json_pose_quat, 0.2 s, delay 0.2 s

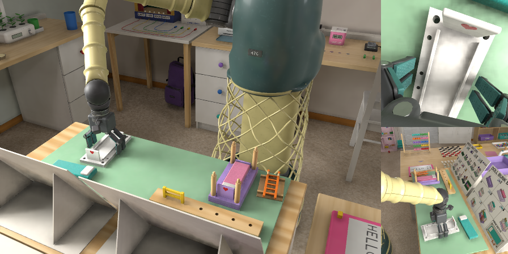R 740 -364 19, -1 0 -100, 16 -99 0, 112. Camera 1536 445 774, -74 -42 -52, -49 87 -1
{"arm": {"position": [0.740, -0.364, 0.019], "rotation": [0.000, 0.997, 0.081, -0.004], "gripper": 0.112}}

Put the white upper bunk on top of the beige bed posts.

{"arm": {"position": [0.740, -0.363, 0.017], "rotation": [0.000, 0.997, 0.080, -0.003], "gripper": 0.090}}
